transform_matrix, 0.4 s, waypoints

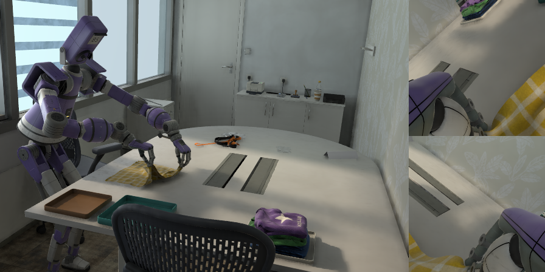R 601 -147 126, 31 5 -95, 94 14 31, 0, tips 15 41 124, 23 50 126, 2 47 125, -12 47 122. L 677 106 51, 5 -2 -100, -90 44 -5, 0, tips 15 -38 126, 21 -50 126, 3 -48 126, -12 -47 122. Base. Camera 1374 -1895 782, -27 93 -26, 95 29 6
right matrix: -0.148 0.940 0.307 0.601 0.989 0.140 0.046 -0.147 0.001 0.310 -0.951 0.126; gripper: 0.000; thumb: 0.015 0.041 0.124; index: 0.023 0.050 0.126; middle: 0.002 0.047 0.125; ring: -0.012 0.047 0.122
left matrix: -0.436 -0.898 0.049 0.677 -0.900 0.436 -0.019 0.106 -0.004 -0.053 -0.999 0.051; gripper: 0.000; thumb: 0.015 -0.038 0.126; index: 0.021 -0.050 0.126; middle: 0.003 -0.048 0.126; ring: -0.012 -0.047 0.122
base: 0.000 0.000 0.000

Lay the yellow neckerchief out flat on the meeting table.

right matrix: -0.147 0.940 0.306 0.601 0.989 0.140 0.046 -0.147 0.001 0.310 -0.951 0.126; thumb: 0.019 0.070 0.110; index: 0.019 0.032 0.117; middle: 0.005 0.039 0.120; ring: -0.012 0.048 0.122
left matrix: -0.437 -0.898 0.049 0.677 -0.900 0.436 -0.022 0.107 -0.002 -0.054 -0.999 0.052; thumb: 0.017 -0.057 0.119; index: 0.020 -0.039 0.122; middle: 0.004 -0.044 0.124
